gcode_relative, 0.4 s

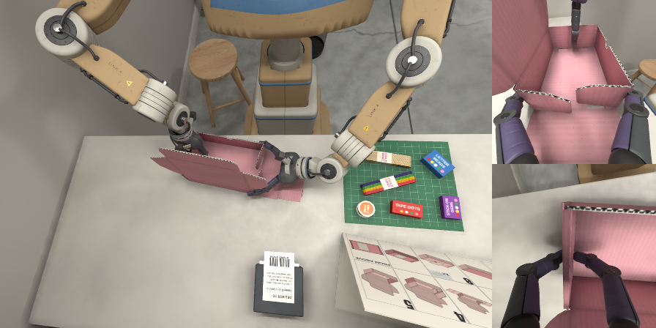R 379 -278 830, 10 -6 -99, 15 99 -4, 7, tips 0 -18 144, 0 6 142. L 412 -78 839, -13 -88 -45, -99 15 0, 126, tips 0 81 142, 0 -83 141. Base. Camera 659 20 1573, -33 -16 -93, -8 99 -15

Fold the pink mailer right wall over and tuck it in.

T1 G91 G1 X1.9 Y-1.1 Z0.6 A0.2 B-13.0 C0.3 S8.7
T2 G91 G1 X-0.2 Y-0.3 Z0.1
T2 M100 (index) 0.0 1.0 -0.1
